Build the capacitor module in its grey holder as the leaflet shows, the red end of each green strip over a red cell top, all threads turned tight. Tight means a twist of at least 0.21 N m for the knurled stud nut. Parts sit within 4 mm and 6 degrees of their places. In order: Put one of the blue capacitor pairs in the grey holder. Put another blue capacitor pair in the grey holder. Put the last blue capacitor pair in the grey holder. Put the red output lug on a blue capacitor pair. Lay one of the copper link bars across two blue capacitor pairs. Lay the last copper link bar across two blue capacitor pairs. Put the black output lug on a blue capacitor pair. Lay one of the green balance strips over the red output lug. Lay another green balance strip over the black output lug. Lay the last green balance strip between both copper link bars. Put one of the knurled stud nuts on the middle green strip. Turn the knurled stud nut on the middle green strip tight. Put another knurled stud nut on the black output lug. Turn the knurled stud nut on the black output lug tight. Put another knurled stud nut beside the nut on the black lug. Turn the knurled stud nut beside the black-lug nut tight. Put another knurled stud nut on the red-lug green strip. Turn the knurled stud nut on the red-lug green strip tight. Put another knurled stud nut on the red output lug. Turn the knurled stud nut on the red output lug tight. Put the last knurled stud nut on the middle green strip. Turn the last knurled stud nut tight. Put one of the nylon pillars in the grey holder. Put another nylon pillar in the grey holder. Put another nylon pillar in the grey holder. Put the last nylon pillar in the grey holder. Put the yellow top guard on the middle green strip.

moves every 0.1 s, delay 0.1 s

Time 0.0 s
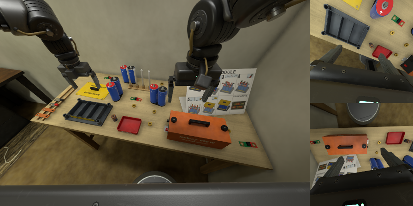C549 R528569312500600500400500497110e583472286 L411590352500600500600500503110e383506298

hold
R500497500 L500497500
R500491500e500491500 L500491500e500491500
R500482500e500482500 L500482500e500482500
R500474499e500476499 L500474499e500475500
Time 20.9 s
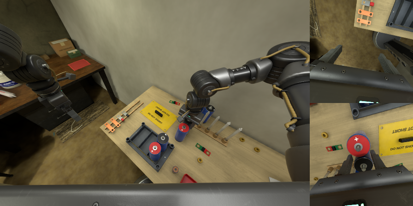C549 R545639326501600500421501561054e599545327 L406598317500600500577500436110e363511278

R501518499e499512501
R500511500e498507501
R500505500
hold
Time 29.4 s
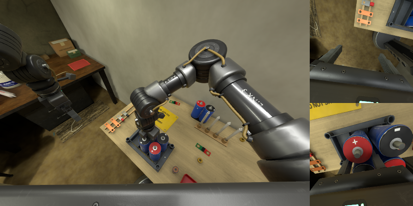C549 R491637307500600500579500439054e541538329 L406598317500600500577500436110e363511278

R528453515500513500500
R544467524500521500500e553472501
R555484530500526500500
R559495533500528500500
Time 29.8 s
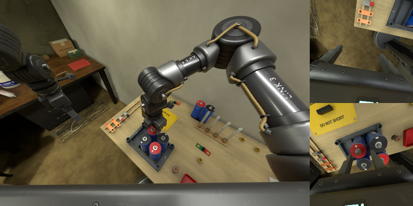C549 R504621315500600500564500423054e561526330 L406597318500600500577500436110e363511278

R560501533499529500500
R560503532499530500500
R559503531500529500500
R559503532500528499500e554503487
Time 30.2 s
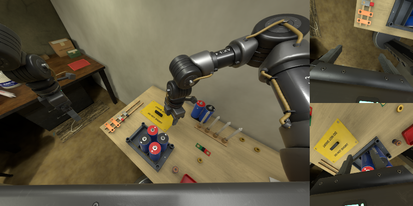C549 R527621328499600500528500404054e587529328 L406597317500600500577500436110e363511278

R559503533500528499500e549503485
R559503533500529499500e544504484
R559503532500529500500e543506482
R559503532501529500500
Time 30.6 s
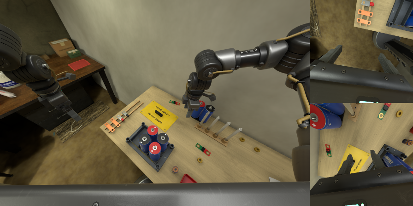C549 R551623342500600499489499401054e606531322 L406598317500600500577500436110e363511278

R558504532501528499500
R556506531500527499500
R549509527500524499500
R538510521500519500500
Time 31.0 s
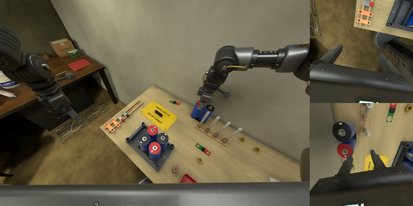C549 R574625355500600499452499412054e617535317 L406597317500600500577500436110e363511278

R522507513501512500500
R510503506
hold
hold
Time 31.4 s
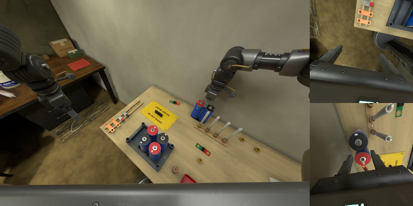C549 R582627360499600500439499420054e619537316 L406597317500600500577500436110e363511278

hold
hold
hold
hold
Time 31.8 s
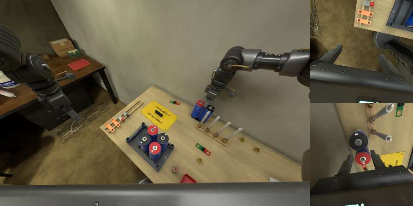C549 R582627360500600500440500420054e619537316 L406597317500600500577500436110e363511278

R500500500
hold
hold
R500510500e498503502
R501521500e497510504
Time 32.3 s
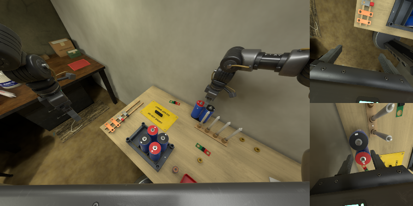C549 R582628360500600500440500420054e619537317 L406597317500600500577500436110e363511278

R502530500e497517505
R501531500e498518504
R500530499
R501525500
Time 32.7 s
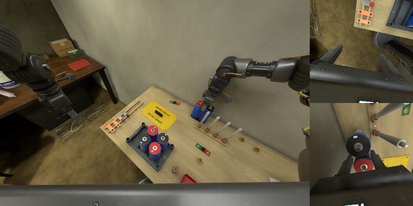C549 R582641360500600500440500420054e618544318 L406597317500600500577500436110e363511278

R500518500
R500511500
R500505500
R500502500500500499500
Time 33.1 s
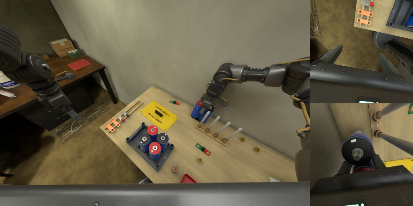C549 R582646360500600500440500420054e617547319 L406597317500600500577500436110e363511278

hold
hold
hold
R500499500500500500460
R500499500500500500460
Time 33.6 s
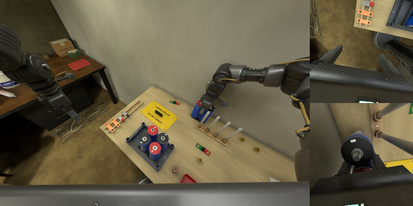C549 R582646360501600500440500420054e617547319 L406597317500600500577500436110e363511278

R500500500500500500460
R500500500500500500490
R497494500500499500490
R492482499500497500490
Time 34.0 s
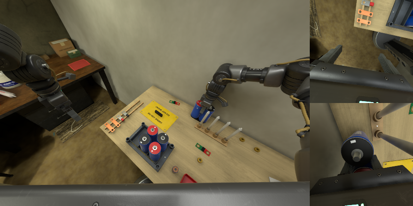C549 R582646360500600500440500420043e617547319 L406597317500600500577500436110e363511278

R479469498500492500500
R463461495500486500500
R450458492500481500500e475473511
R444460490501478500500e470473512
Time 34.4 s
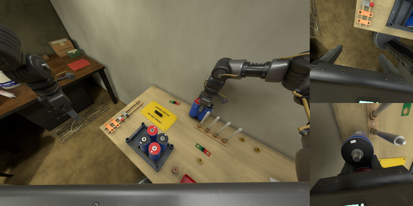C549 R572636358500600499451500413043e610539321 L406597317500600500577500436110e362510278

R443465489501478500500e467475512
R443469487500477501500e463478512
R443469486500477501500e462477510
R444469484500477500500e462477508
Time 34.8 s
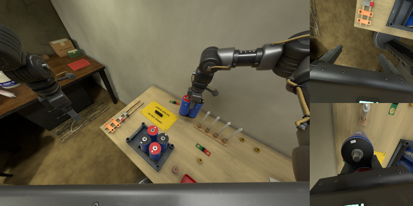C549 R550623353500600500481500402043e597530325 L406598317500600500577500436110e363511277

R444469481500477500500e459476506
R443469480500477500500e455469502
R445471479501477501500e454467498
R445470478501477501500e454470496
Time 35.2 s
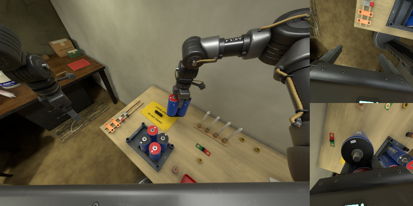C549 R528612346500600500513500401043e579519326 L406597317500600500577500436110e363510278

R447471475500477500500e456476495
R446471474500477500500e454478493
R447477473500477500500e454482491
R446486470500476501500e452488491
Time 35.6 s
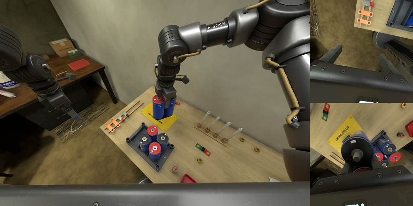C549 R506602336500600500544500410043e561511324 L406598317500600500577500436110e363511278

R444496467500475501500e449495491
R447503467500476500500e449500491
R454515470500479500500e455513496
R468530478500485501500e464524501
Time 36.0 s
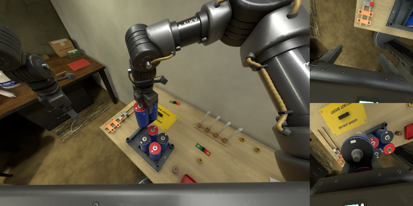C549 R484602322500600500572500431043e541512320 L406597317500600500577500436110e363510278

R483545487500491501500e475533506
R495553495e484538509
R502550499e490537509
R503539500e493529506
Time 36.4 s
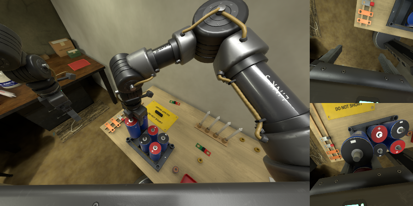C549 R478621317500600500580500439043e533527323 L406598317500600500577500436110e363511278

R502523500e496517503
R501509499e498508501
R501500500e499502500
Re499499500
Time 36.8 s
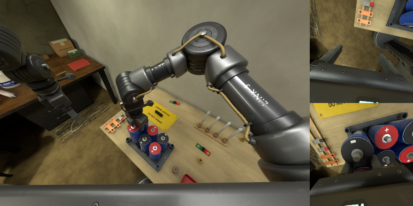C549 R478631317500600500579500439043e532532324 L406597317500600500577500436110e363511278

R501497500
hold
hold
hold
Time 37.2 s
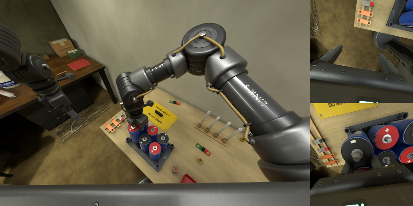C549 R478631317499600500579500439043e532532324 L406597317500600500577500436110e363511278

hold
R501496499
R502496499
hold
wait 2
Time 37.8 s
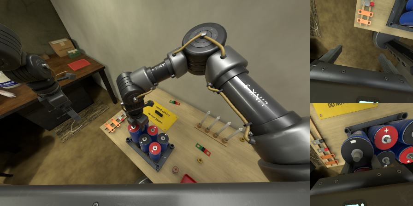C549 R478631317499600500579500439043e532532325 L406597317500600500577500436110e363511278

R501505500
R501513500
R501519500
R500517500
R501515499
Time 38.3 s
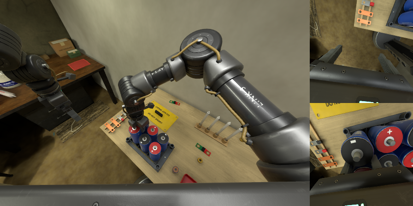C549 R478637318499600500579500439043e531538325 L406597317500600500577500436110e363511278

R501511499
R501508499
R500505499
Re498499499
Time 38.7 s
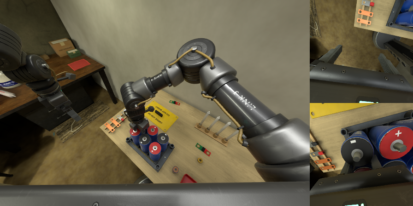C549 R479643318499600500579500439043e530541326 L406597317500600500577500436110e363511278

hold
R501499500
hold
R501499500500500500500
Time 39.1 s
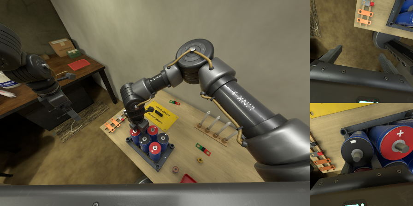C549 R478643318500600500579500439043e530541325 L406597317500600500577500436110e363511278

R500497500
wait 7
R500500499500500500511 L500500499500500500460
L500500499500500500460
L500500499500500500460
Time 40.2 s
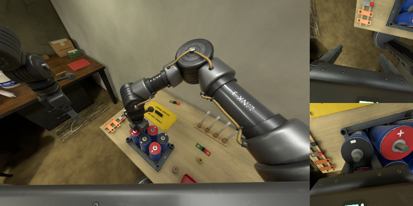C549 R478643318500600500579500439043e530541325 L406597317500600500577500436109e363511278

L500500500500500500460
L500499500500500500460
R501500500 L501499500500500500460
L501499500500500500471
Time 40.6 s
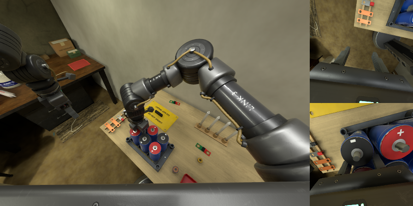C549 R478643318500600500579500439054e530541325 L406597317500600500577500436051e363511278

hold
hold
hold
R500496500 L501502501500502500500
R500485500 L507511506500508500500
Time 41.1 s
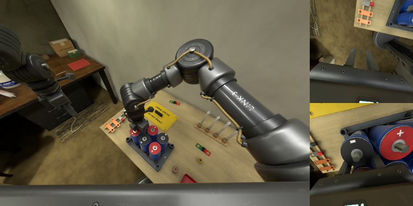C549 R478643318500600500579500439054e530541325 L406597317500600500577500436030e363511278

R502470500 L514522512500517500500
R507455501500501500500 L521533519500526500500
R516448501500503500500 L526541523500533500500e520524541
R536457502500506500500 L529545526500536500500
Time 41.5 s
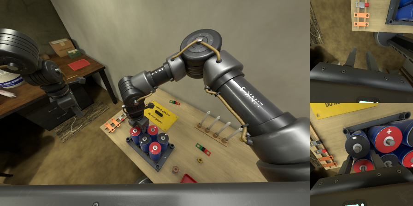C549 R480630318500600500579500438054e535529325 L412607323500600499557499418030e369516291

R554471502500509500500e554474506 L530547526501537500500e525535543
R565482502499511500500e562481506 L530547527501537500500e526537539
R567485502499512500500 L531547526501537499500e530534536
R567486501499512500500 L530547527501538499500e535532534
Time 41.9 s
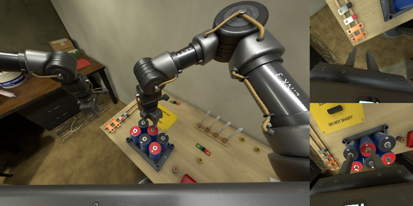C549 R501618319499600500570501429054e558520328 L424626334500600499510499400030e380530307

R566486501500512500500 L529546526501537499500e535529530
R566486501499512499500 L529546526501537500500
R566486502499512499500 L527543524501534500500e535532523
R566486502499512499500 L521534520501528500500e524532515
